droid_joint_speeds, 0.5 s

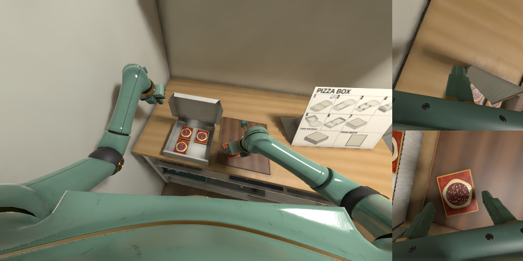R joints 23 38 -54 115 58 -97 69, 379 -166 938, 29 9 -95, 31 -95 0, 81. L joints 34 10 -12 90 58 -117 56, 562 204 1052, 39 -13 -91, 1 -99 15, 0. Torso joints 488. Base. Camera 96 4 1513, 55 3 -83, 5 -100 0

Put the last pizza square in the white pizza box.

[-0.01, -0.01, 0.00, -0.03, -0.03, 0.04, -0.03, 0.27, 0.00, 0.00, 0.00, 0.00, 0.00, 0.00, 0.00, 1.00, 0.000, 0.000, 0.000, 0.000]
